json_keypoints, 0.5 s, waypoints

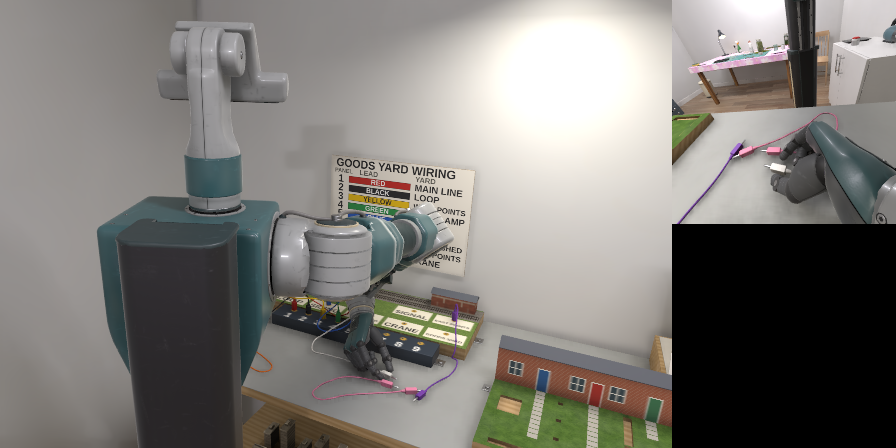R 398 -268 15, -40 -58 -71, -82 57 0, 12, tips 15 27 124, 15 66 126, 6 43 74, -10 40 66, -21 39 59. Camera -616 -199 675, 95 4 -30, 5 -100 2
{"arm": {"points": [446.2, -198.3, 100.0, 410.8, -277.0, 15.1, 384.4, -258.7, 15.2], "thumb": [15.0, 27.3, 124.2], "index": [15.3, 65.8, 125.6], "middle": [6.5, 43.2, 74.2], "ring": [-10.0, 40.3, 66.0], "little": [-21.3, 39.3, 59.4]}}

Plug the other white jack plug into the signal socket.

{"arm": {"points": [446.8, -198.5, 97.9, 406.4, -273.7, 13.0, 390.0, -262.3, 13.1], "thumb": [15.7, 35.6, 124.3], "index": [16.6, 54.2, 125.8], "middle": [6.4, 43.2, 74.2], "little": [-21.0, 39.3, 59.5]}}
